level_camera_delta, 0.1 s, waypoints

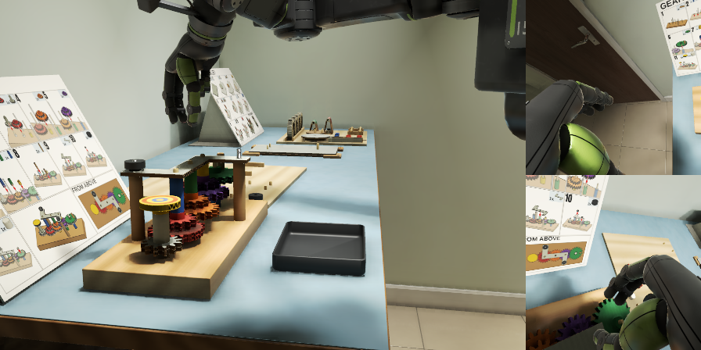R -126 86 884, 0 100 0, -53 0 85, 37, tips 15 21 124, 24 73 125, 6 73 125, -10 40 66, -22 39 59. L 32 -165 589, 0 100 0, 93 0 36, 96, tips 15 12 123, 21 -106 124, 4 -106 125, -13 -107 122, -28 -104 102. Base. Camera 1108, 0 20 98, 100 0 0

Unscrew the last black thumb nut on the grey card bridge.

R452505410500567500501t500500500i500500500m500500500r500500500l501500499 L499500499500500500500 B500500500
